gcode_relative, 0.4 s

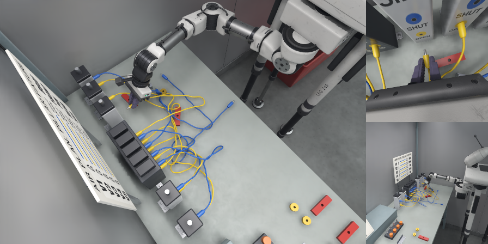R 771 -320 949, 50 -2 -87, -4 -100 0, 13. Base. Camera 885 192 1846, -23 -32 -92, -76 64 -3

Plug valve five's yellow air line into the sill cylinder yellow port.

G91 G1 X33.8 Y-0.7 Z0.7 A0.1 B0.1 C-0.4 S0.5
